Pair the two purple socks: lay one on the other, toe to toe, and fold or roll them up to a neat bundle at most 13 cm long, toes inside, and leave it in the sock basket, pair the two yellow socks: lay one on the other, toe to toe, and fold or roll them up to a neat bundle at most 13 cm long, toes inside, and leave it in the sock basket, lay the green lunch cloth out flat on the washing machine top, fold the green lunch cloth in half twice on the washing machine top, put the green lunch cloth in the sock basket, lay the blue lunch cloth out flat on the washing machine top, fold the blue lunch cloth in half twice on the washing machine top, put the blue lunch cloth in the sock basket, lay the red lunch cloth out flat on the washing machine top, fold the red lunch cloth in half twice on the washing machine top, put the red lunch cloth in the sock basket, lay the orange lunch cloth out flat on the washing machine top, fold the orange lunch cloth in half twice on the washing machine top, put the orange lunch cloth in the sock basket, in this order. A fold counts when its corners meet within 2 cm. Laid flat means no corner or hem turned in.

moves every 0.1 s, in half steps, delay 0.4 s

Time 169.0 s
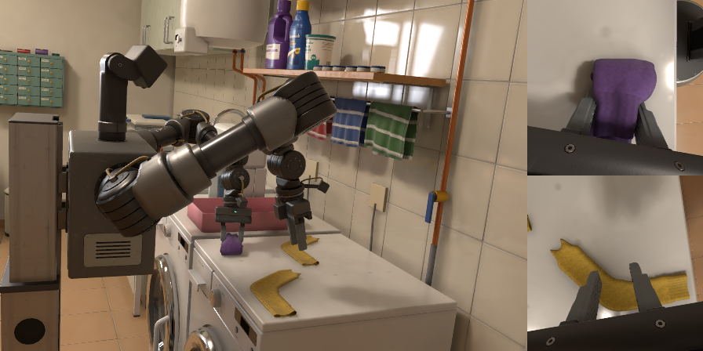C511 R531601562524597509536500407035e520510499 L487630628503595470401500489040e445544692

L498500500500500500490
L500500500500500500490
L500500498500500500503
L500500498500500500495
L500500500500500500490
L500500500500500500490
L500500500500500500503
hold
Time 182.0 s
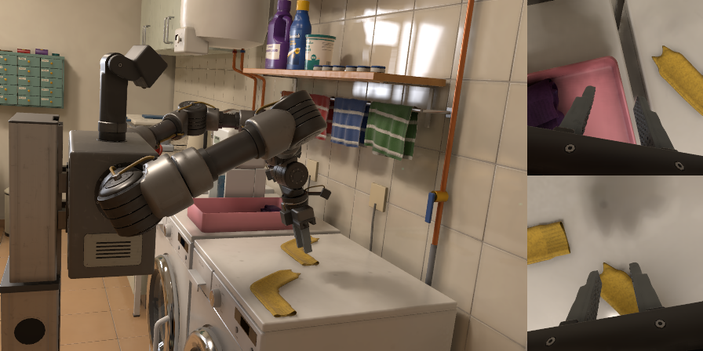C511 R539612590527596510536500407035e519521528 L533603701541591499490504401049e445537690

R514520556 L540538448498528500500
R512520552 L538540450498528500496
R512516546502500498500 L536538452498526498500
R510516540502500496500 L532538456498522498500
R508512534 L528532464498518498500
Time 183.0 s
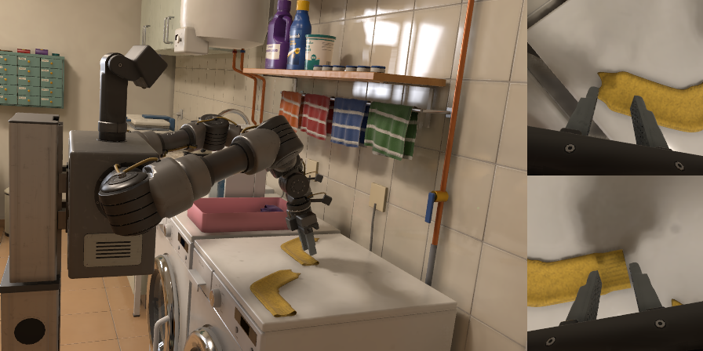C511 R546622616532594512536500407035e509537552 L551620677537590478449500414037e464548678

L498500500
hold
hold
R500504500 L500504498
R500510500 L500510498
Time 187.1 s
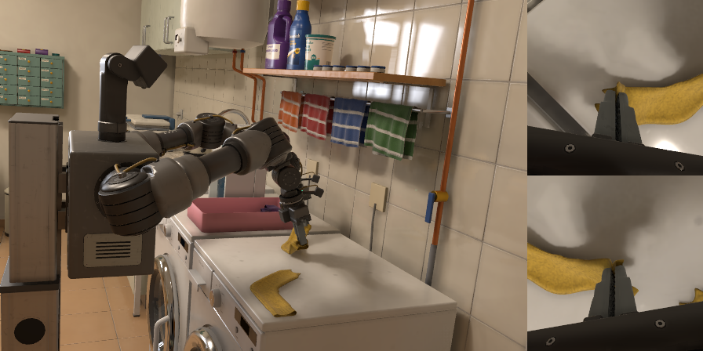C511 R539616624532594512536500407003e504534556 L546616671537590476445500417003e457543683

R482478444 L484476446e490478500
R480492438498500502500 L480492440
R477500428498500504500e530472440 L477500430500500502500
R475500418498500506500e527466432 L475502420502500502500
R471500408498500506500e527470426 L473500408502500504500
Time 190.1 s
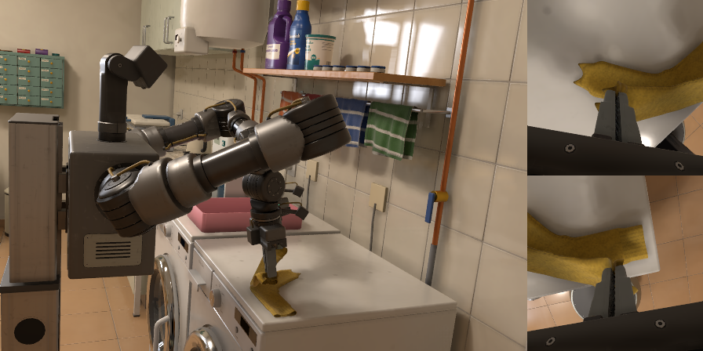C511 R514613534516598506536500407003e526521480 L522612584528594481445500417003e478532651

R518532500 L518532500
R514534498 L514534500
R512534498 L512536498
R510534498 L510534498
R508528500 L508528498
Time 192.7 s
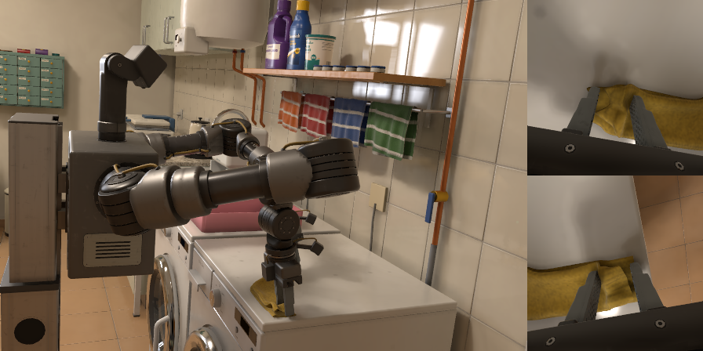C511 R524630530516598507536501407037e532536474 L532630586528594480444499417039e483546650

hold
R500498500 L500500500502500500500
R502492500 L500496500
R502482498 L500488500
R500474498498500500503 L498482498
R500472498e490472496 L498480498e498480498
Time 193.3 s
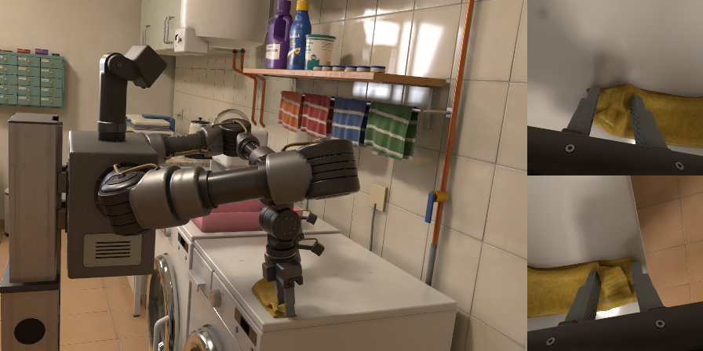C511 R524630530516598507536501407037e532536473 L533630587528594481445500417039e483545650

R500472494e488472490 L498480498e498480498
R508470482500500502500 L500484500
R516468468498500504500 L500490498
R528468448498500508500 L500496498
R533468432496500510500
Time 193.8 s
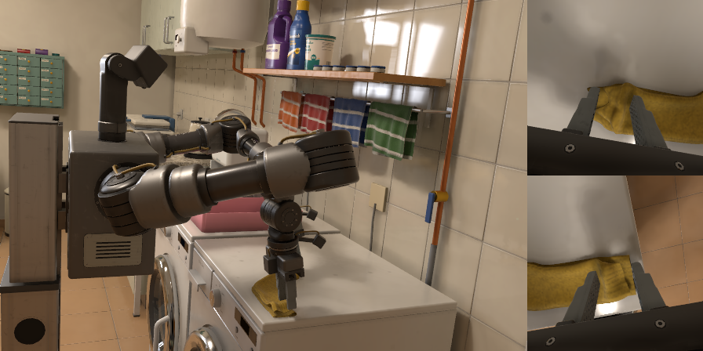C511 R525624529516599506536500407040e530531472 L532626587528594481445500417039e482542649

R539468422496500510500e461482420
R537470426496500510500e461476436
R532476440496500508500e470484454
R520484458496500506500
R512492478
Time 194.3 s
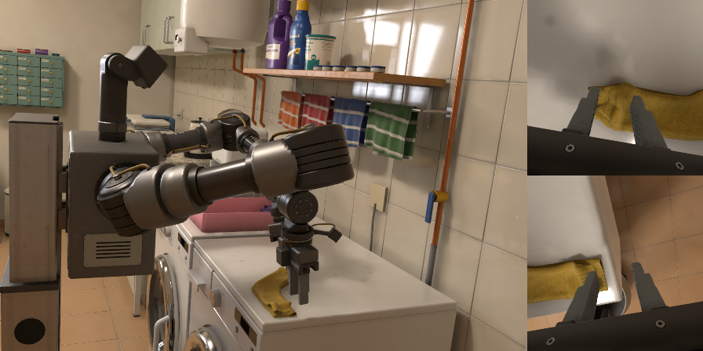C511 R531616515510599504536500407040e523528455 L532624586528594481445500417039e482541649

hold
hold
hold
L500504500
L500512500498500502500
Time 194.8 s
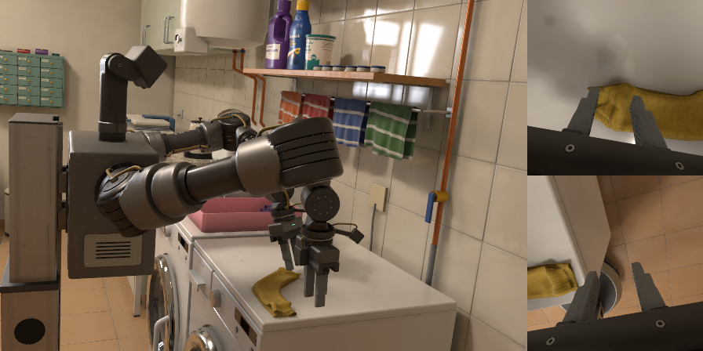C511 R536612506505600502536500407040e519526448 L532624586528594481445500417039e482541649

L498522498496500502500
L498526500496500502500
L498522500496500502500
L498516500
L498510498
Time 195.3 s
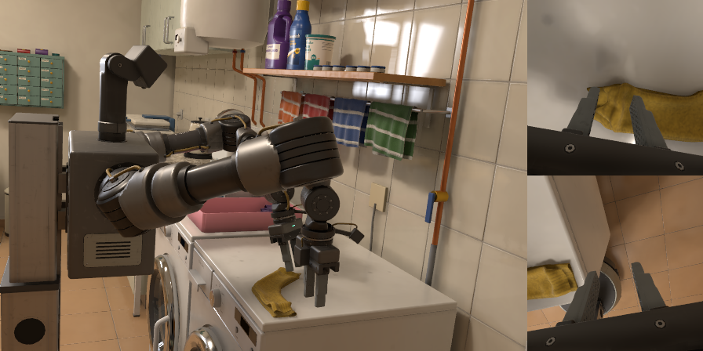C511 R536612506505600502536500407040e519526448 L532627586527594480445499417039e482543650

L500504498500500500494
hold
L498504498500500500487
L496504498
L496504496500500500490
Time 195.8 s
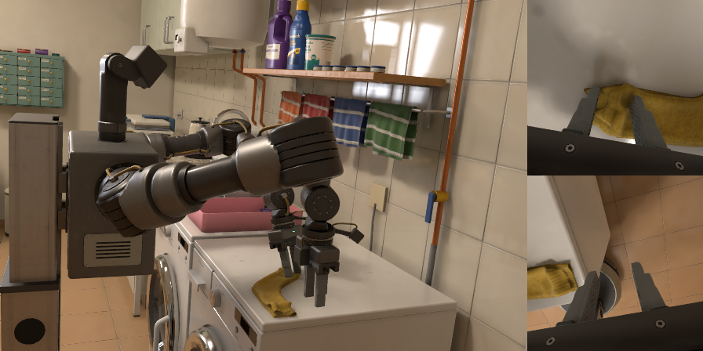C511 R536612506505600502536500407040e519526448 L532630586527594478445497417039e483546650

L494504494
L494504494502500500496
L494504492
L496504492500500502495
L496504492
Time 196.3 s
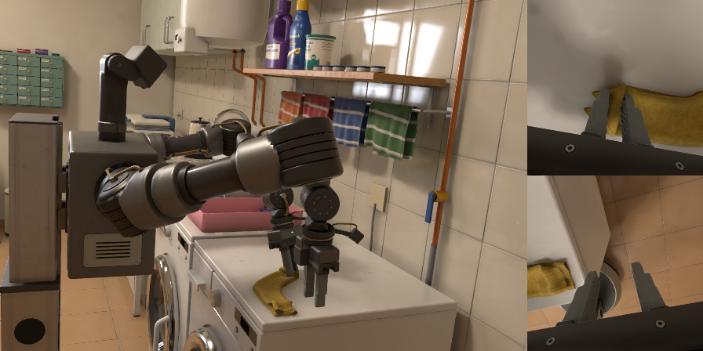C511 R536612506505600502536500407040e519526448 L531630585527594478445496417016e483546650

L496504494500500500500
L496504494
hold
L498504496
hold
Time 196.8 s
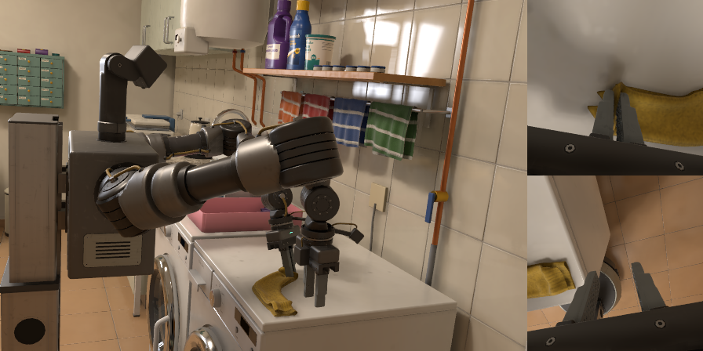C511 R536612506505600502536500407040e519526448 L530630583526594478445496417006e483546649

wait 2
L496496496502500500500
L496488494
L494478488504498500500
L492468486504496500500
L488464484504496500500
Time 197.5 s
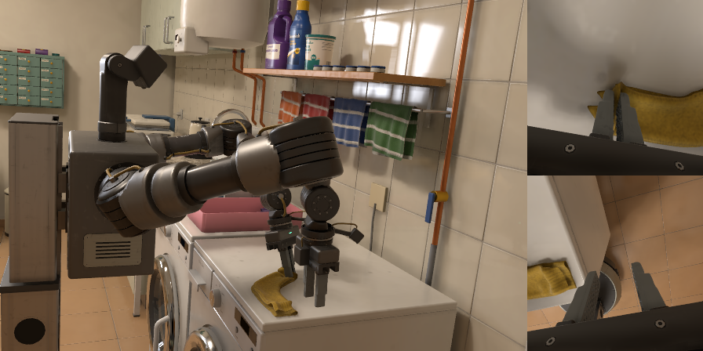C511 R536612506505600502536500407040e519526448 L530629583527594479445497417006e483545649

L486466480504494500500
L480472474502492502500
L476476468500488504500
L468478462500484508500
L464480458498480512500
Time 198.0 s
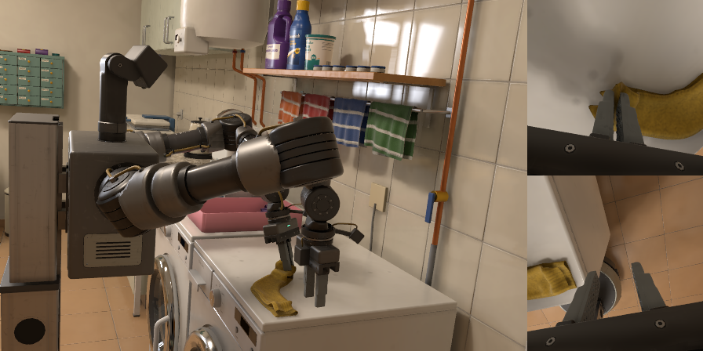C511 R536612506505600502536500407040e519526448 L527622579527595482447499415006e483539644

L468484456498476512500
L474488458496476512500
L484496458496476510500
L492504462496476510500e508498460
L498510462496474510500e510504456
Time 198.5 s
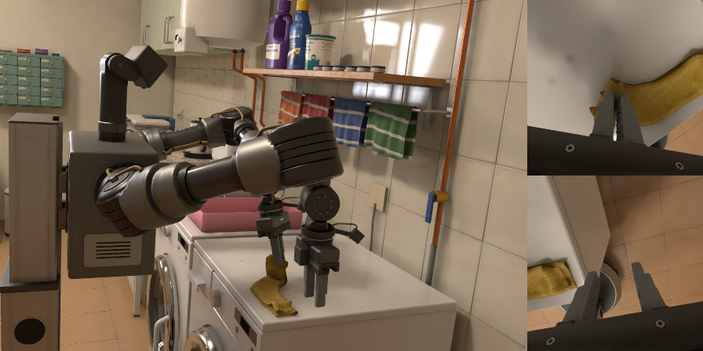C511 R536612506505600502536500407040e519526448 L520617570523596485461495408006e485535635

L500512462496476510500
L502514464498478508500
L502516470498482506500
L500520474498486504500
L498526478500490502500
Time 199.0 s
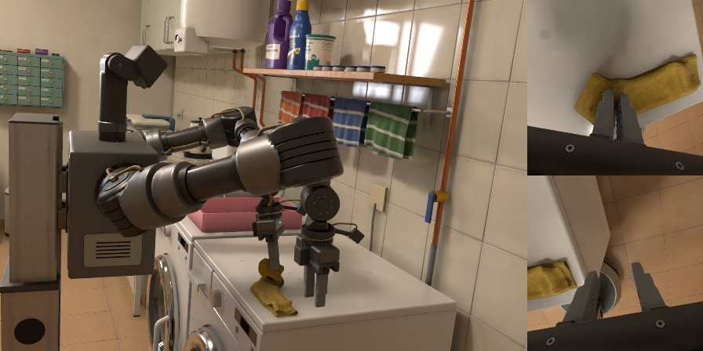C511 R536612506505600502536500407040e519526448 L518618559517598486482490402006e487536625

L498530480500494502500
L496530482500496502500
L498526486
L498518492500498500500
L498510496500498500500
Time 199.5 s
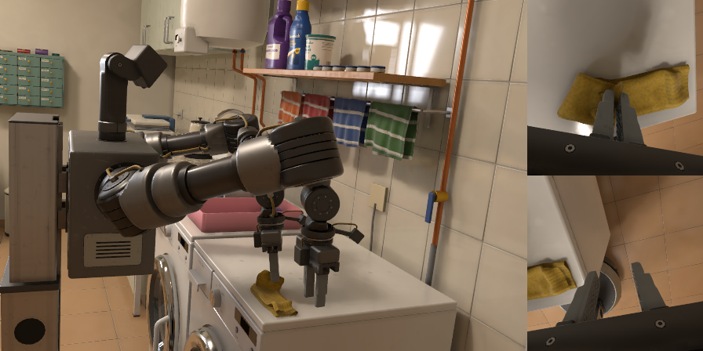C511 R536612506505600502536500407040e519526448 L518624553515598488494488401006e489540617

hold
hold
hold
L500500500500500500505
L500500498500500500515
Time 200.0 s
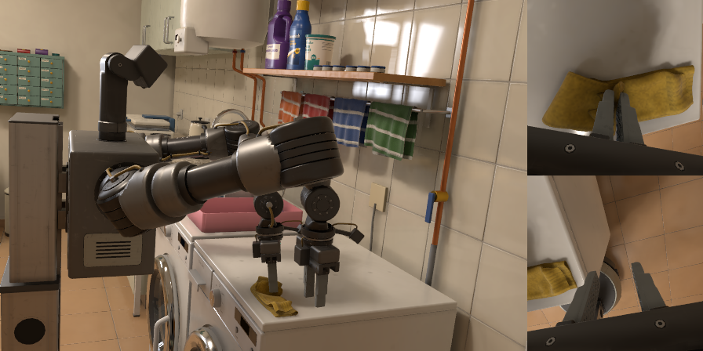C511 R536612506505600502536500407040e519526448 L517628551515598488496488401006e490543615

L500498496
L500498496500500500510
L500498496
L500496498
L500490500
L500482500500500500504
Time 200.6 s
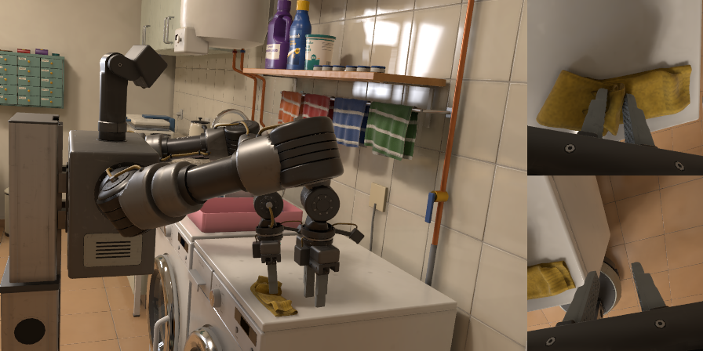C511 R536612506505600502536500407040e519526448 L517627550515598488496488401028e490543615

L500470500
L500462500
L500460500
L498464500500500500506e490464500
L498472506500502500500e490468506
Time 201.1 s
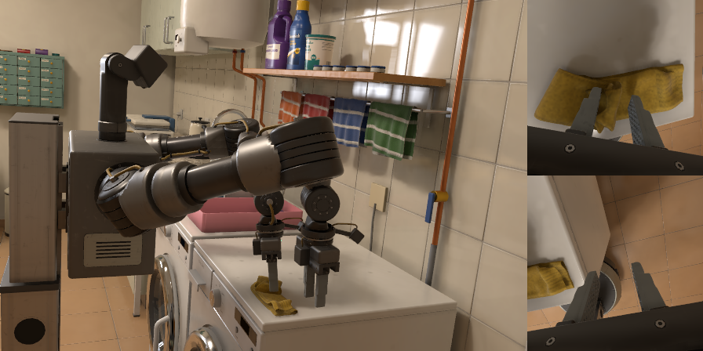C511 R536612506505600502536500407040e519526448 L517624550515598488496489401035e490541614

L496476514500506498504
R498500504 L494480526498510496500
R496502508 L492480536498514496505
R490504516500500502500 L488480548496520494500
R486506520 L486480554496524494504
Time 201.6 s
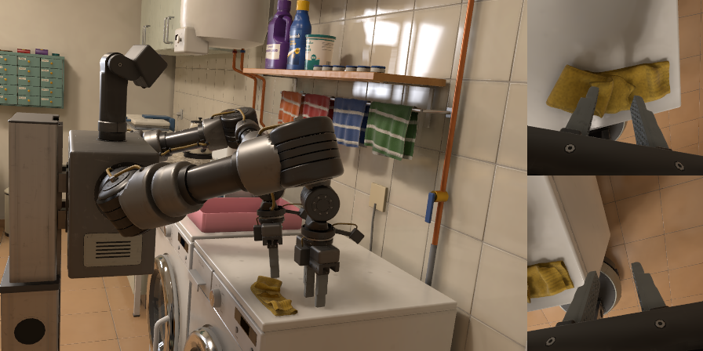C511 R536613506505600502536500407040e519526448 L517616551515598488494489401045e487534616

R484510526 L484480562496528492500
R482510530498500502500 L483482568496530492505
R478512534 L483482574496532490500
R476512536 L481482578494532490504
R476514538500500502500 L481484578494532490500
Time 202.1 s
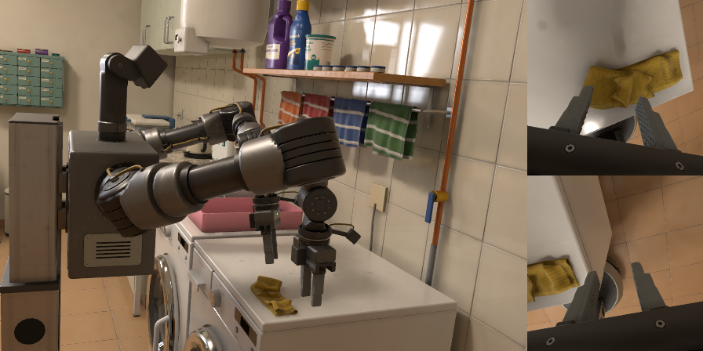C511 R534614509504600502536500407040e520526450 L515611561517597483479487403054e485531628

R476514538 L479486576496534490504e451500596
R476514538500500504500 L481486572496532490500e447500588
R476512536 L483486570496530492505
R478512534 L483488566496528492500
R482512532498500502497e510496542 L484490560496526492504
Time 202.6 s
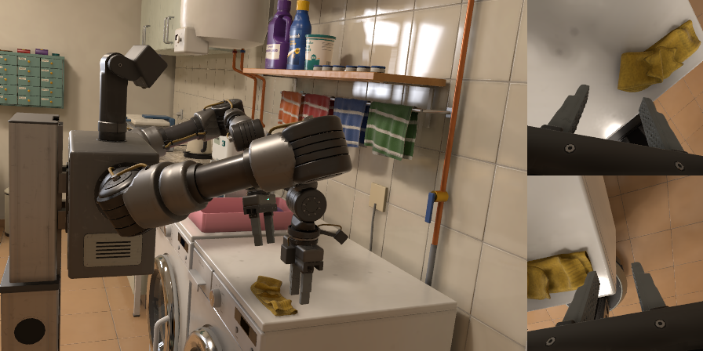C511 R528617519503600501536500407040e525527461 L509606582520594472448486415067e474530658

R484510528 L486492550496522494500
R484508524 L488494542498518496505
R488506514 L492496528498514496500
R494504508 L494498518500510498500
hold
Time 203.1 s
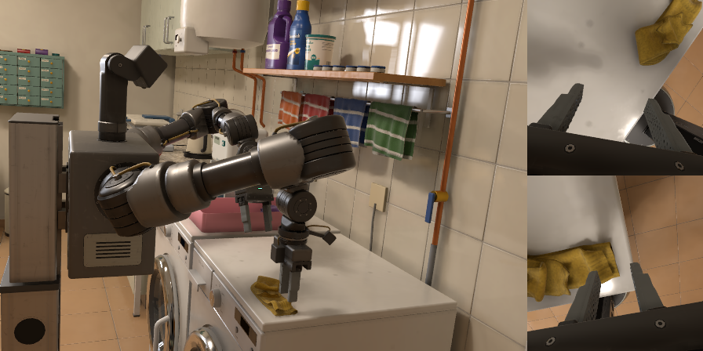C511 R523620527500600500536500407037e528526472 L505603598520591464429488431076e461533676

R500500502
hold
L500498500
hold
R498500504500500500494
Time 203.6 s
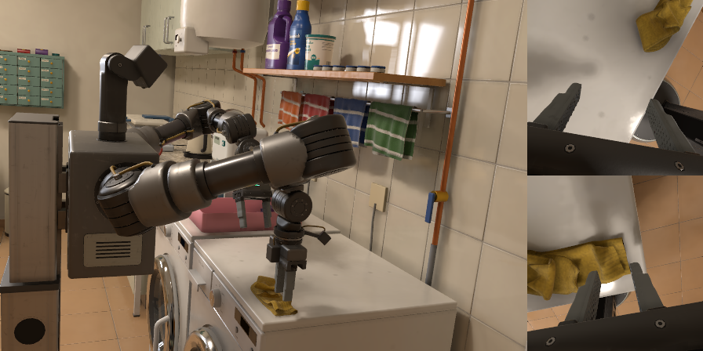C511 R522621530500600500536500407037e529527475 L504603602518591462424489436081e457534680

R498498512500502500500
R496496524500506500490
R492496538500510500500
R490496550500512500494
R488494558500514500500
R489492564500516500494
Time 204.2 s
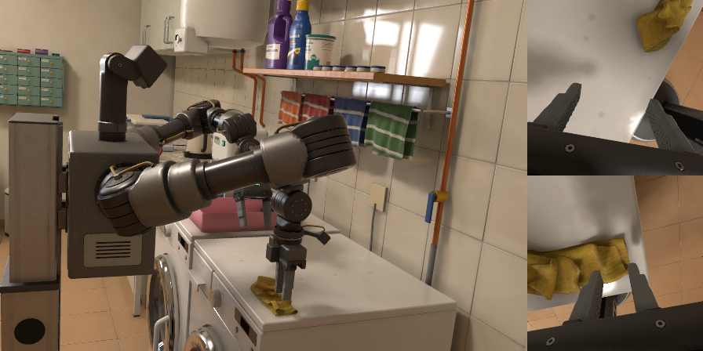C511 R521621531500600500535500406025e529526477 L504603602518591462424489436081e457534680

R487492566500518500500e497490566
R487492566500518500495e495490564
R489494564502518500500e494494560
R490496556502518500494
R492498544500516500500
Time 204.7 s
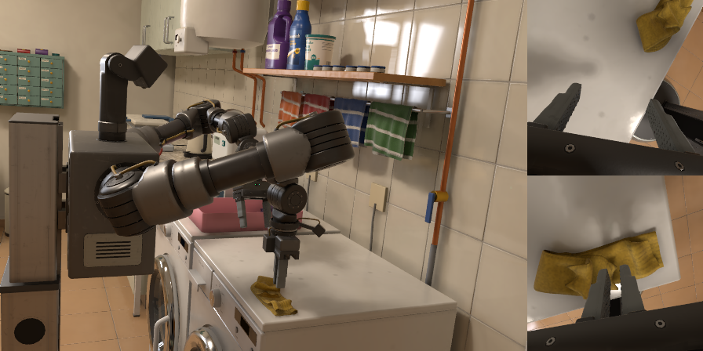C511 R519620545500600499524499403013e529525492 L504603602518591462424489436081e457534680

R494502532500514500500
R494512524500514500500
R496524518500512500500
R498536514500512500500 L500500500
R498538512502510500500
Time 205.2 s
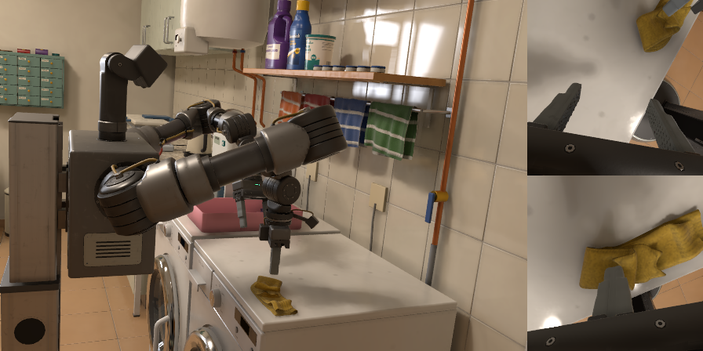C511 R516619559500600499509499400000e528525505 L504603602518591462424489436081e457534680

R498534508502508500500
R498522502
R498510492500502500500
R500502484
R500500474
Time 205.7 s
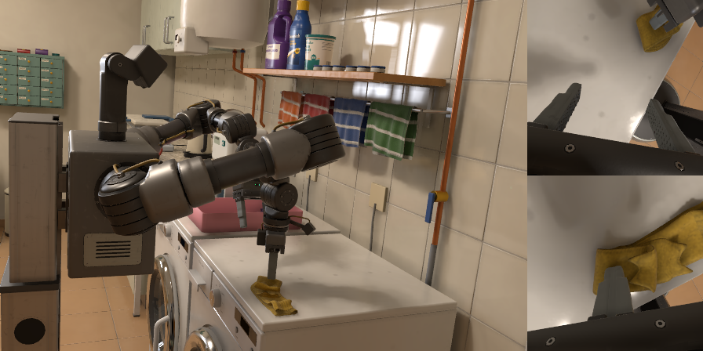C511 R516626563500600500498500400000e530531510 L504603602518591462424489436081e457534680

R500502468
R500500466
R498500466
R498500466500498500500
R498500466500496500500e500492472
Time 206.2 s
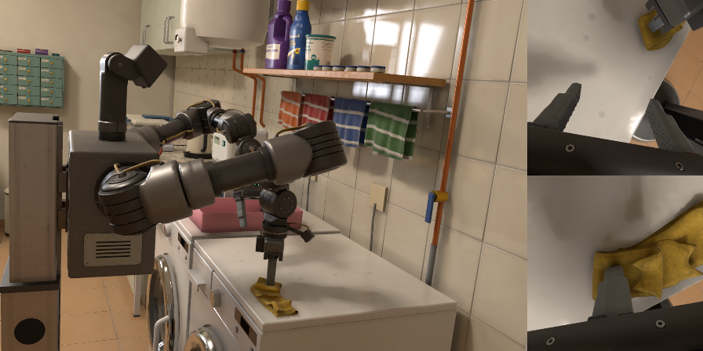C511 R515628560500600500497500400000e531532506 L504603602518591462424489436081e457534680

R500498464500494500500
R498498464498494500500
R500498464498492500500
R502498466500490500500
R506496468500490500500
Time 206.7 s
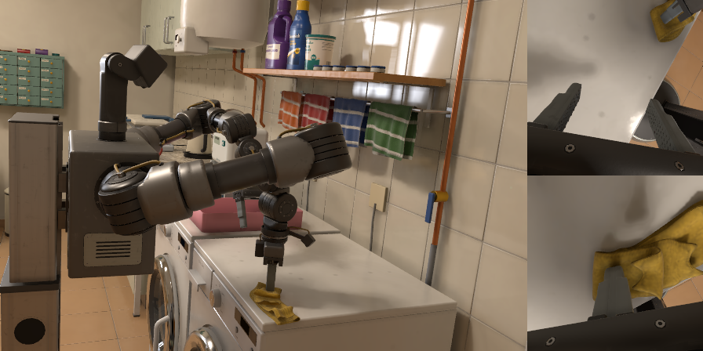C511 R515628551500600500499500400000e531531498 L504603602518591462424489436081e457534680

R508496468500488500510
R510494470500488500508
R512492472502484502513
R514488474502480502500
R516484474502480500513
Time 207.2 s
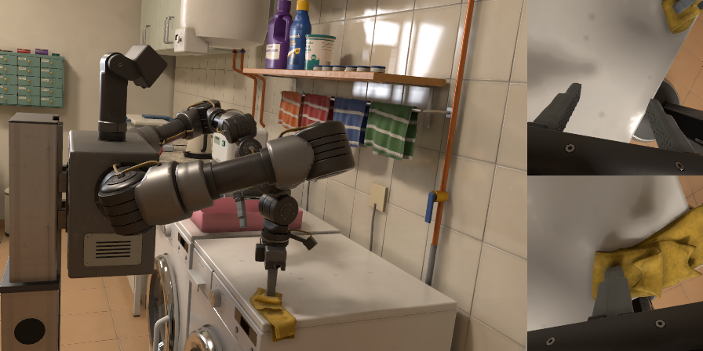C511 R516627542500600500507500400000e531530489 L504603602518591462424489436081e457534680

R516482476502478500500
R516484478504478500507
R514486480504480502500
R510488484502484502506
R508490490502490500500
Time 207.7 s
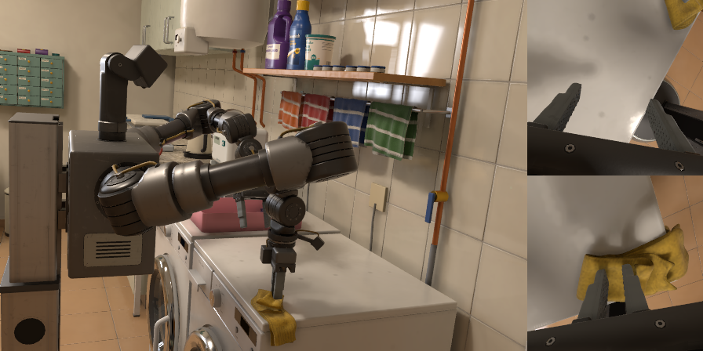C511 R519624535500600501522502402019e530529479 L504603602518591462424489436081e457534680

R506494494502494500500
hold
hold
hold
R492502506498506498500
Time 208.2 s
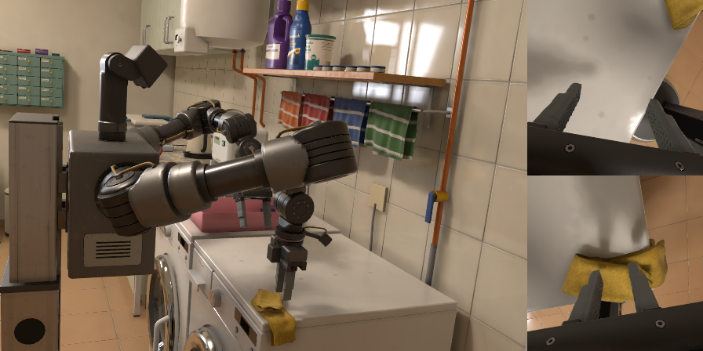C511 R522621531498600504535504407032e529529472 L504603602518591462424489436081e457534680

R482504510496512498500
R474508516496520498500e502492540
R470512520496526500500
R470514518496524500500
R478514512496518500500
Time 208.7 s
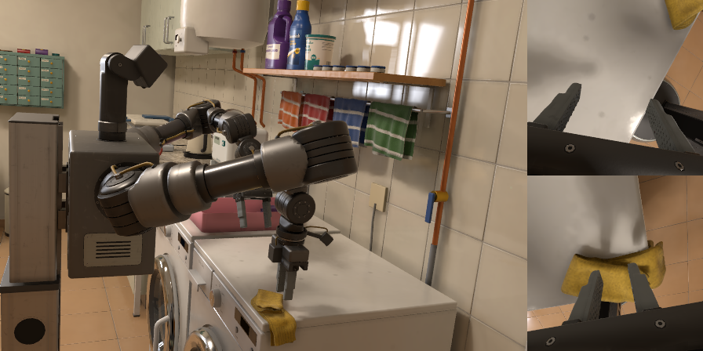C511 R521622532499600504534504406032e529529474 L504603602518591462424489436081e457534680

R488516506
R496518502
R498522500500500500500
R500520500
R500516500
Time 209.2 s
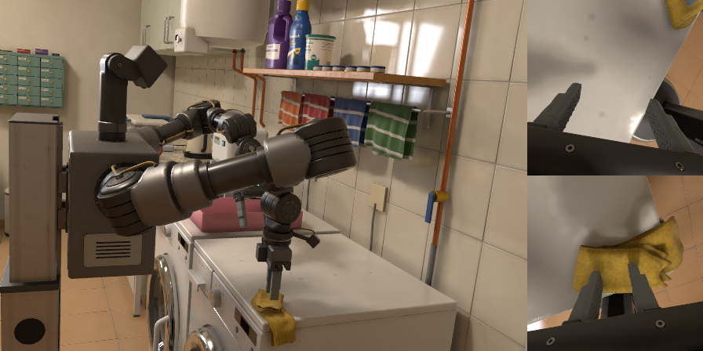C511 R515624536500600500517500402032e530528482 L504603602518591462424489436081e457534680

R500512500
R500508500
hold
hold
hold
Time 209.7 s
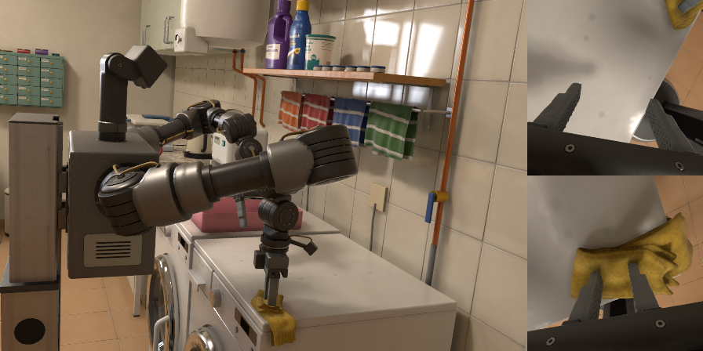C511 R515629536500600500516500401032e532532484 L504603602518591462424489436081e457534680

R500506502
R500506506
R502506512
R502506518
R504506522
R504506526
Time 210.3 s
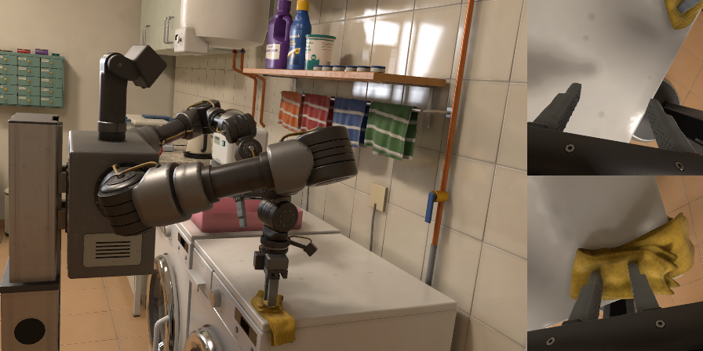C511 R515629536500600500516500401032e532532485 L504603602518591462424489436081e457534680

R504506530
R504506534
R502506536
R502506538
R504506538e496496538
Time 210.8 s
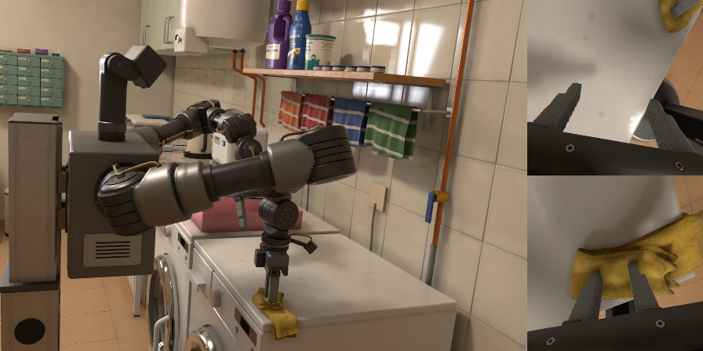C511 R515629542500600500516500401032e532532490 L504603602518591462424489436081e457534680

R504506538e496498536
R504506536
R504506534
R504506532
R502506530
